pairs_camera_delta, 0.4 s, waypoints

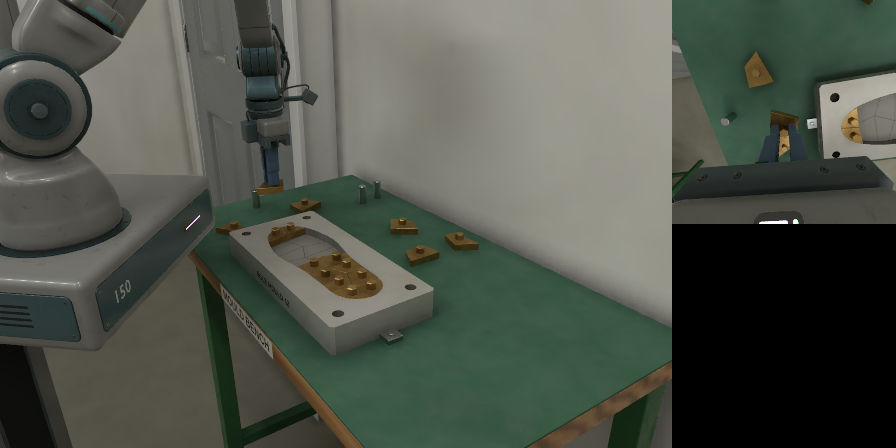R -124 -90 1086, 4 91 41, 45 35 -82, 12. Base. Camera 1231, -4 -91 -40

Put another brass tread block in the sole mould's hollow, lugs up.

position x=+20 y=+17 z=-40 rotation rx=-2.0 ry=-35.6 rz=-15.7 grip=-12
